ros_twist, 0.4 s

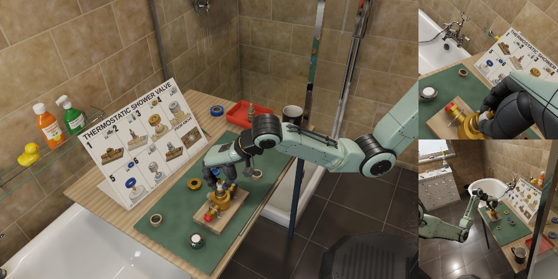R 640 292 952, 4 1 -100, 100 0 4, 11, tips 19 40 148, 31 69 150, 8 71 150, -14 51 67. Camera 342 872 1691, 36 -67 -65, -91 -41 -9

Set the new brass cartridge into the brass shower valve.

twist: {linear: {x: 0.000, y: 0.001, z: -0.019}, angular: {x: 0.00, y: 0.00, z: 0.00}}
gripper: {position: 0.000}
thumb: {thumb_x: -0.003, thumb_y: -0.001, thumb_z: 0.001}
index: {index_x: 0.000, index_y: 0.000, index_z: 0.000}
middle: {middle_x: 0.000, middle_y: 0.000, middle_z: 0.000}
ring: {ring_x: 0.000, ring_y: 0.000, ring_z: 0.000}
